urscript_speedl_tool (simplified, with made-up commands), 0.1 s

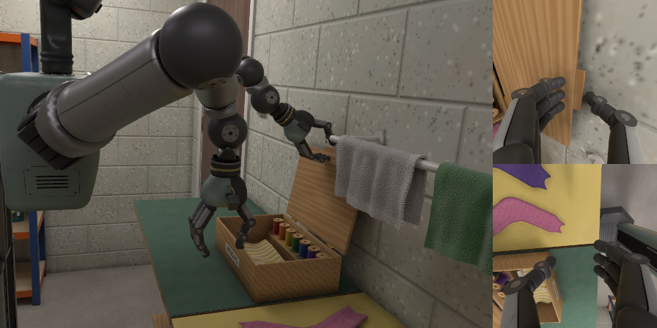R -31 333 816, 0 100 4, -95 1 -32, 59, tips 0 -39 145, 23 37 147, 0 37 147, -23 38 147. L 237 182 1182, 79 56 26, 53 -83 19, 30, tips 0 25 145, 23 -23 146, 0 -23 147, -23 -23 146. Base. Camera 527, 1 20 98, 100 -6 0

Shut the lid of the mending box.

right: speedl(in_tool([0.000, 0.000, 0.000, 0.00, 0.00, 0.00]), a=5)
right: rq_move(135)
right: set_thumb([0.000, 0.000, 0.000])
right: set_index([0.000, 0.000, 0.000])
right: set_middle([0.000, 0.000, 0.000])
right: set_ring([0.000, 0.000, 0.000])
left: speedl(in_tool([0.003, 0.003, 0.007, 0.00, 0.00, 0.00]), a=5)
left: rq_move(194)
left: set_thumb([0.000, 0.000, 0.000])
left: set_index([0.000, 0.000, 0.000])
left: set_middle([0.000, 0.000, 0.000])
left: set_ring([0.000, 0.000, 0.000])
set_base([0.000, 0.000, 0.00])
